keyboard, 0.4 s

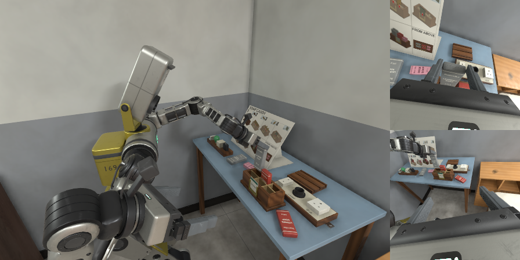R -24 288 290, 70 46 54, 64 -6 -77, 110. L 292 404 759, 79 58 20, 31 -10 -94, 55. Base. Camera 628, -2 38 92, 100 5 0

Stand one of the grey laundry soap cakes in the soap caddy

L> d1 f11 s2 x12
